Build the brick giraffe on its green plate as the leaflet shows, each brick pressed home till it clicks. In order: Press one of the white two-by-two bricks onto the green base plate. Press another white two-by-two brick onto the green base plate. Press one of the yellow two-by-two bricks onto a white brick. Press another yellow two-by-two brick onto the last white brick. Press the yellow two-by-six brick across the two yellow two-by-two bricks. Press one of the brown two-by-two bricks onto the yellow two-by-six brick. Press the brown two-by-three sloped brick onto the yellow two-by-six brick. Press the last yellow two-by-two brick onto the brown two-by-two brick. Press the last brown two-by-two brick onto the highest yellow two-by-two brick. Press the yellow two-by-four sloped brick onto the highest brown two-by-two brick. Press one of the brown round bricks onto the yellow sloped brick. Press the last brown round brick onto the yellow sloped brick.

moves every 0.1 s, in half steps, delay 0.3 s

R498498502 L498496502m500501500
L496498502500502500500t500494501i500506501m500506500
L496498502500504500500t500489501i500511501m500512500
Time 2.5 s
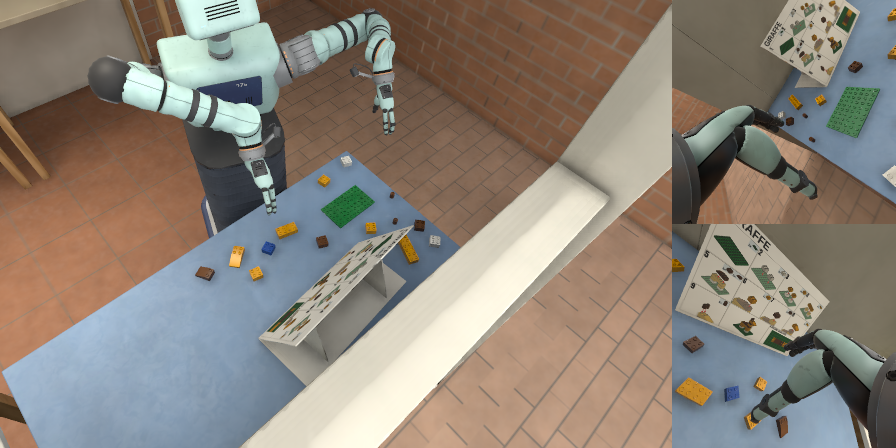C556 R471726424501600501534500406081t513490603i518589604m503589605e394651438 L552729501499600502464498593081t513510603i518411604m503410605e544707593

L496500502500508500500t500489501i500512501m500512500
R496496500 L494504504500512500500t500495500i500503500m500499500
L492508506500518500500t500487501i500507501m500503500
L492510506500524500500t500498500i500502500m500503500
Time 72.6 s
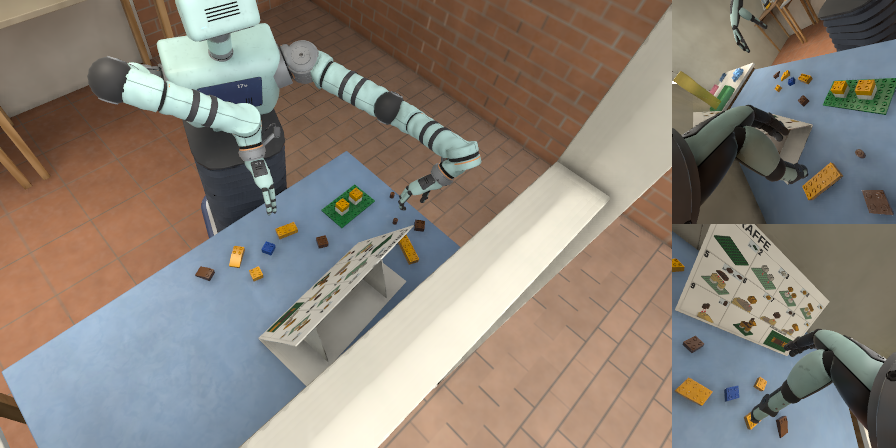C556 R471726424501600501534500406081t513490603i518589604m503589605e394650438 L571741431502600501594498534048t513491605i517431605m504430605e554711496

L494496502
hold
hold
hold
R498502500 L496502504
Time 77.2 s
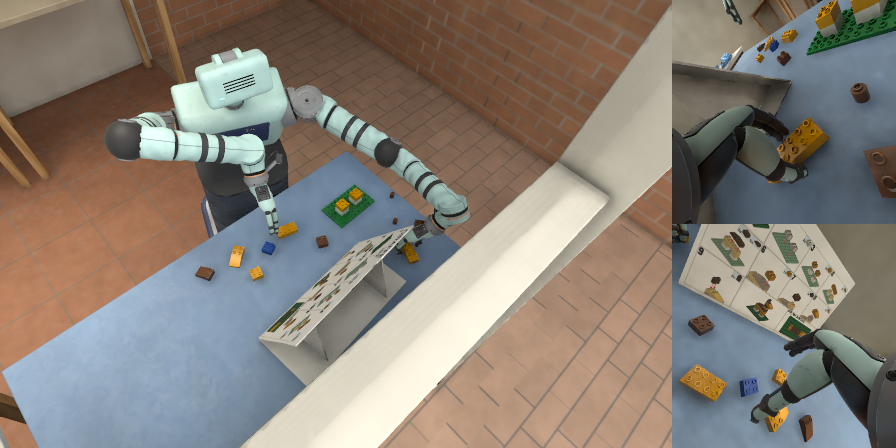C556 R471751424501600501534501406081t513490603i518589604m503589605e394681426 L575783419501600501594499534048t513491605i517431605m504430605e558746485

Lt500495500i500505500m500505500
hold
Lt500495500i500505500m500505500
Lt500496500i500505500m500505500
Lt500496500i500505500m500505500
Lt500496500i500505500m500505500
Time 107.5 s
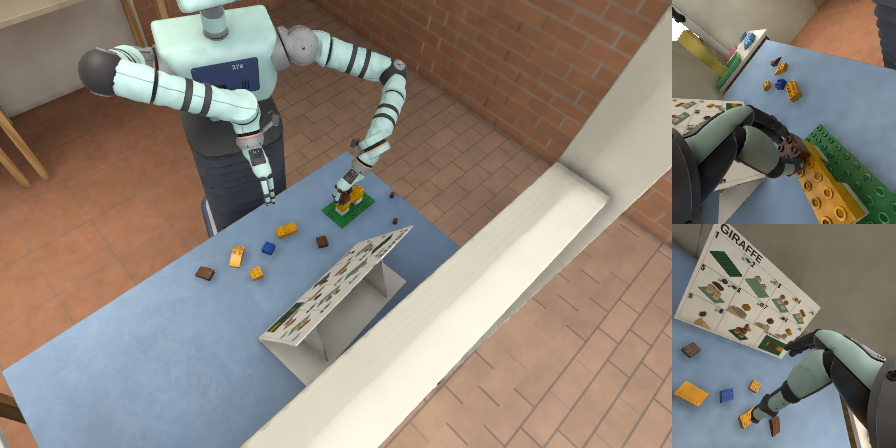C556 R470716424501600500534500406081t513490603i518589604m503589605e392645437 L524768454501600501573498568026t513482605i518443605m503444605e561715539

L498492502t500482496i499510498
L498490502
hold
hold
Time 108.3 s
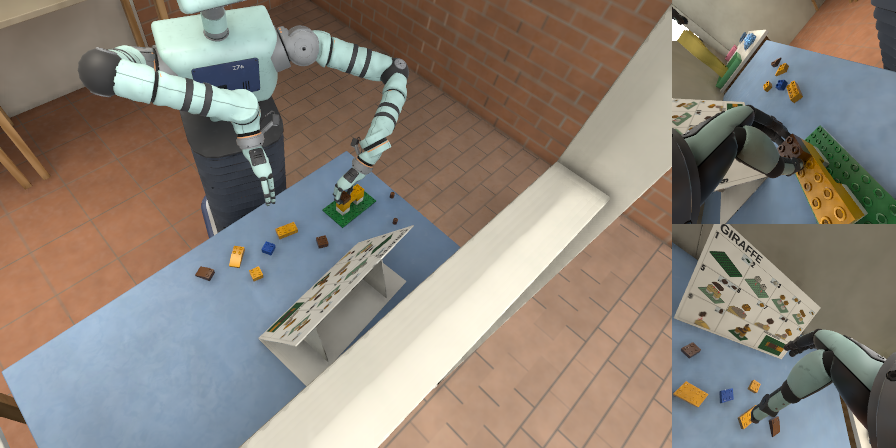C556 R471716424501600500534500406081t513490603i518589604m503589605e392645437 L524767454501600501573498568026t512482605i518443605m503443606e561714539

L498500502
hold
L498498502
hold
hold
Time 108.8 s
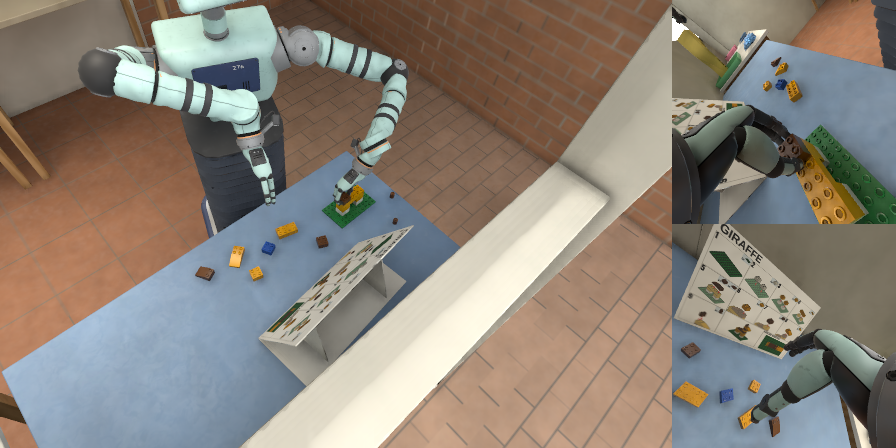C556 R471716424501600500534500406081t513490603i518589604m503589605e392645437 L524768454501600501573498568026t512482605i518443605m503443606e561714539

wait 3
Lt502482495i499510497
hold
hold
R492496500 Lt501491498i500505499m500504499
R484492497500502500500 Lt500500501i501500500m500501500
R474488493 Lt500501500i500499500m500499500
R462486490500504500500 Lt500501500i500498500m500498500
R448484488500506500500 L498494502t500501500i500498500m500497500
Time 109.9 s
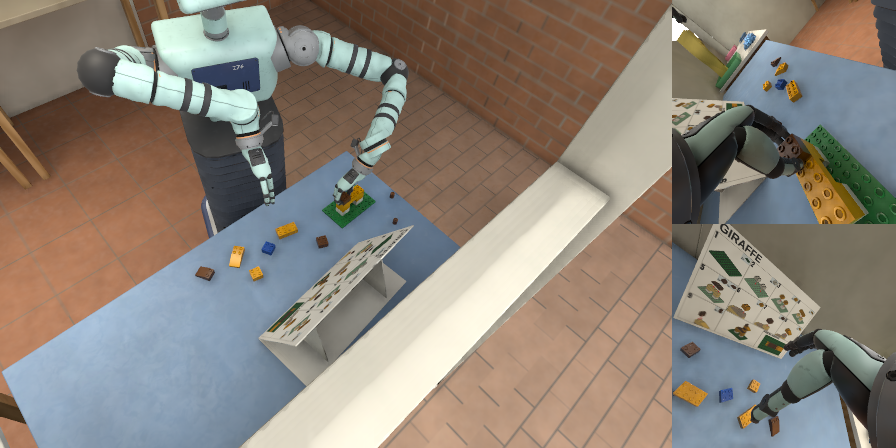C556 R469716423501600500534500406081t513490603i518589604m503589605e391645437 L524768454501600501573498568028t512483605i517443605m503443606e561714539

R439480483500506500500 L498486502t500502500i500497500m500497500
R429476483502508500500 L496472500t500507500i500492500m500491500
R423472481502508500500 L492462498t500507499i500490500m500490499
R423472481500508502500 L478464489500498500500
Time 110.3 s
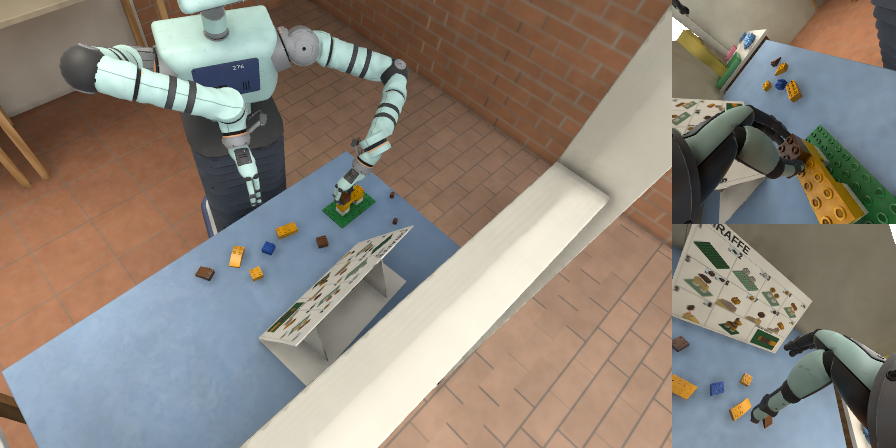C556 R459713420501600500531500405081t513490603i518589604m503589605e381643437 L525767454501600502573498568033t512485605i518440605m503440606e561714539

R423474481500510502500 L465470481500496500500t500502500
R423474479500510500500 L447484470500494500500i500499500m500499500
R423474479500508500500 L434496461500492500500
R423474479500508502500 L428500457498490500500
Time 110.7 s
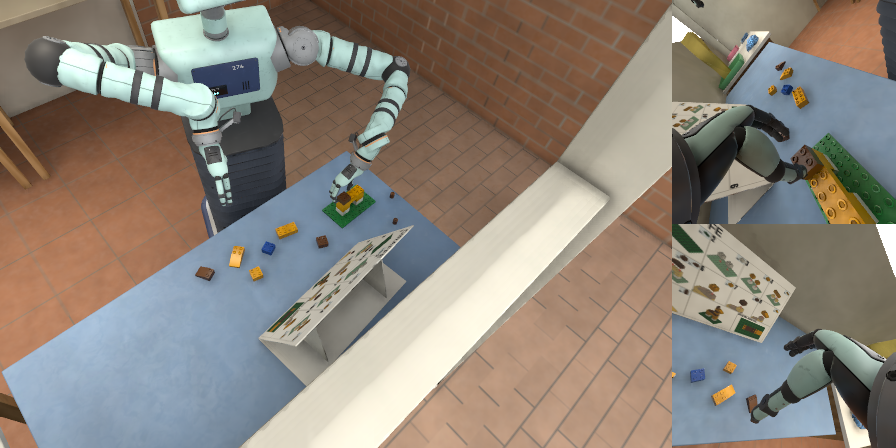C556 R443707416501600501524500403081t513490603i518589604m503589605e364642440 L521760452501600502572498569049t512492604i518431605m503430605e562711536

R423474479500508502500 L426500457498490500500
R425474481500508502500 L426498459500490500500
R425472481500510502500 L426496461500490500500
R425472481500510500500 L428498461498490500500
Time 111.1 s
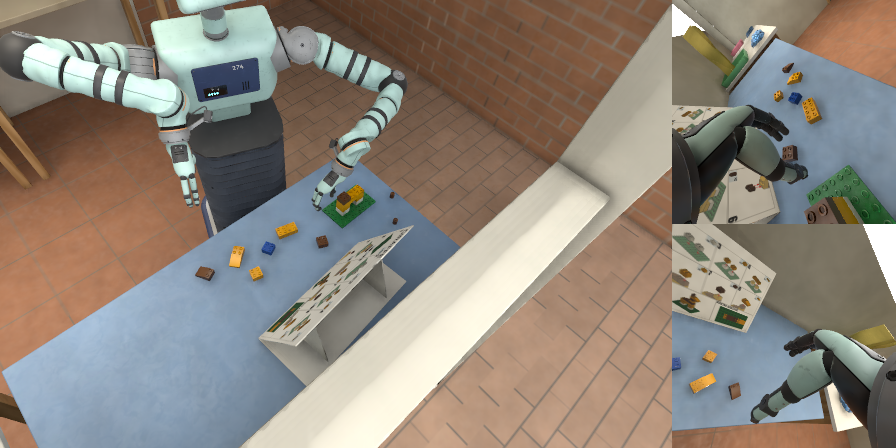C556 R426702411502600501519500402081t513490603i518589604m503589605e347644445 L506760442501600502567498574049t512492605i518430606m503430605e558717523

R425474481500508500500 L428498459498490500500
R423474481500508502500 L428498457498490500500
R423472479500508502500 L428500457498490500500
R425474479500508502500 L426500459498490500500
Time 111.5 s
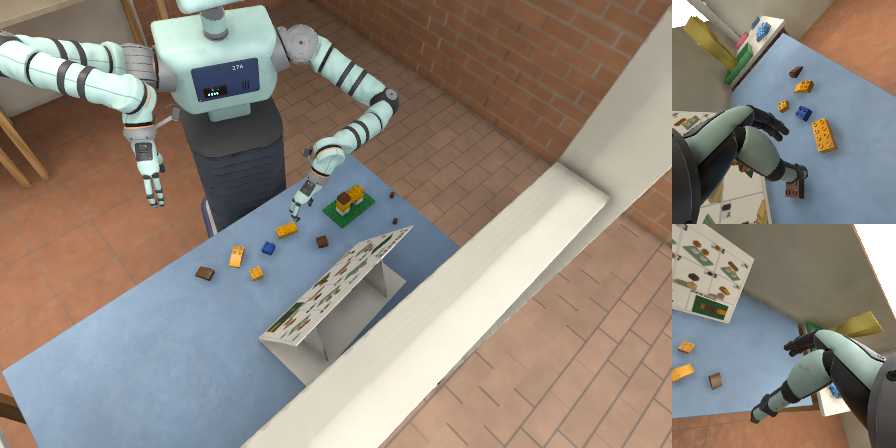C556 R409697406502600501512500401081t513490603i518589604m503589605e333649452 L489760433501600502561498579049t512492605i518430606m503430605e551721508

R427474481500510502500 L426500459498490500500
R431476483500510502500 L428500459500492500500
R437478485500506502500 L430500461500492502500
R448480488498506502500 L430498461498490502500
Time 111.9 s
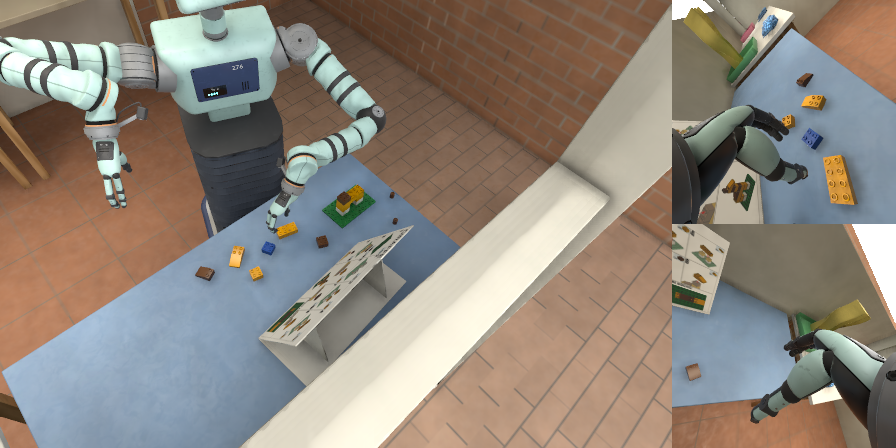C556 R392691401502600501506501400081t513490603i518589604m503589605e323656459 L473761423501600502555498584049t512491605i518430606m503430605e539724493

R460482492 L430498459498490500500
R476488497500504500500 L430498459498490500500
R488492498 L432500459498490500500
R494494500 L432500459498490500500
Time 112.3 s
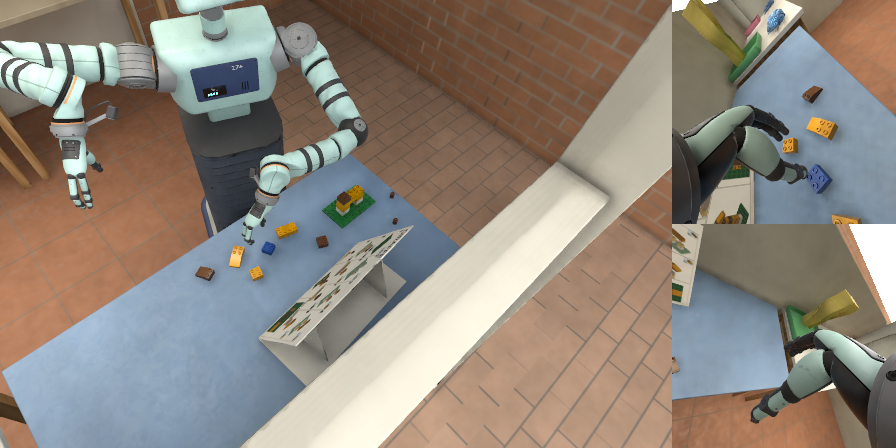C556 R380688398501600500501500400081t513490603i518589604m503589605e318660463 L457761414501600503549497587049t512491605i518430606m503430605e525725481

L430500459498490502500
L430500459498490502500
L432500459498490500500
L438506461498492500500
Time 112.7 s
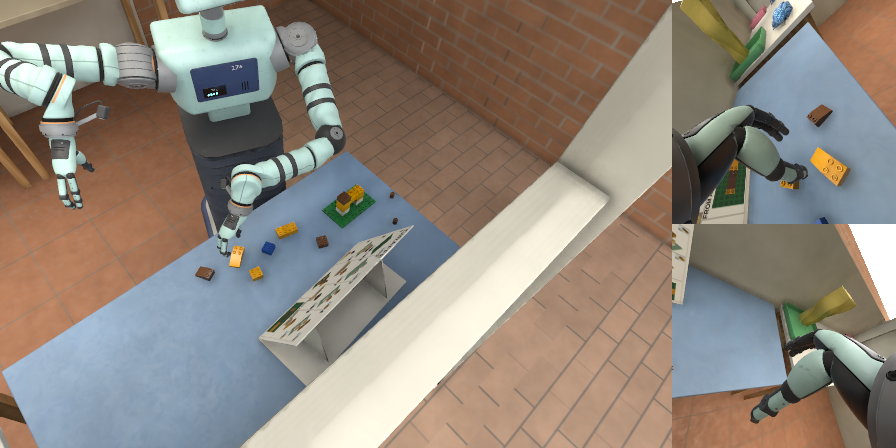C556 R378687397501600501500501400081t513490603i518589604m503589605e318661463 L441762404501600503542497591049t512491605i518430606m503430605e507724473

L445516468498494500500e422482487
L467534483498496500500e450484490
L488550494498496502500e474490495
L500548498498498502500e484496499
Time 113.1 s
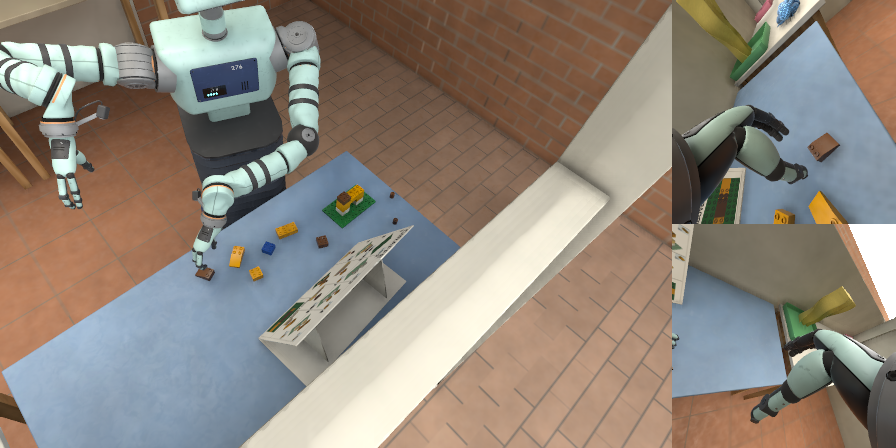C556 R378687397501600500500500400081t513490603i518589604m503589605e318661463 L426764395501600503536497593049t512491605i518430606m503430605e488720468

L502538502e486498501
L502526504
L502514502e492498500
L502506502
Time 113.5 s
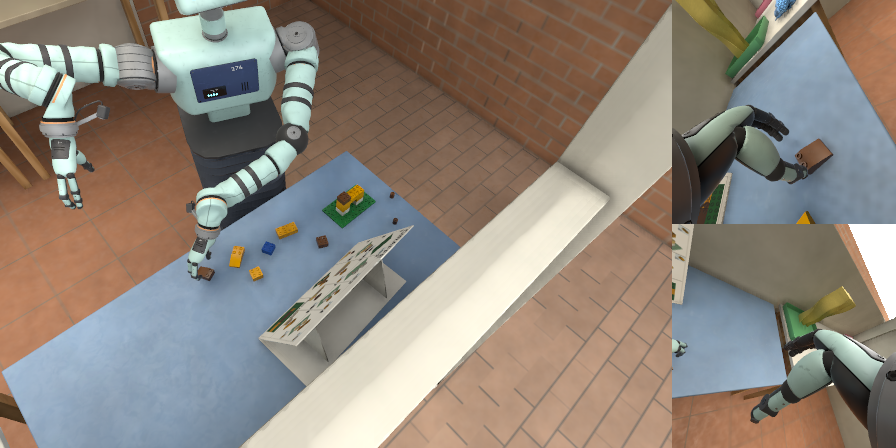C556 R378687397501600500500500400081t513490603i518589604m503589605e318661463 L425775394501600502535498594049t512491605i518430606m503430605e484718468

hold
L502496504
hold
hold
